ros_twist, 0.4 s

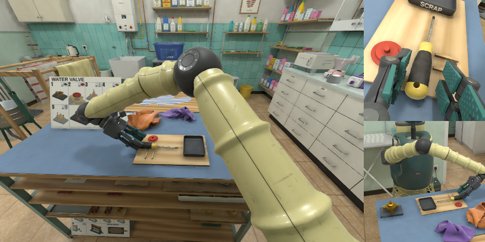R 596 249 55, 4 -77 -64, -100 -5 0, 48. Camera 139 8 474, 83 7 -55, 9 -100 0

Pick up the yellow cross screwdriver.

twist: {linear: {x: 0.011, y: -0.051, z: -0.025}, angular: {x: 0.03, y: -0.02, z: -0.05}}
gripper: {position: 0.047}
